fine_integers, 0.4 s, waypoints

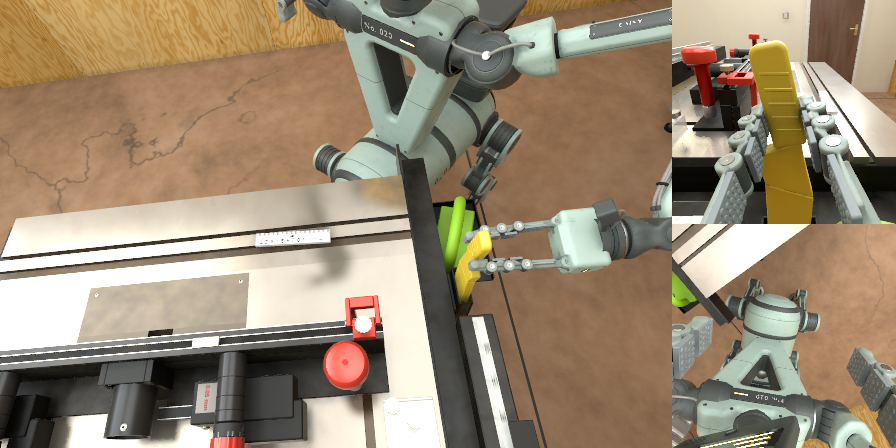R 407 -4 380, 0 0 -100, 0 -100 0, 116. L 423 407 147, 70 -71 0, -69 -69 22, 29. Camera 728 490 723, -31 -42 -86, -66 74 -12
40725,-443,37982,-31413,-2,3,11600,42315,40738,14716,17640,-5172,16106,2856

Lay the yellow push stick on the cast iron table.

40714,-453,37986,-31411,-2,2,11600,42986,39708,30487,18959,-5529,15176,45
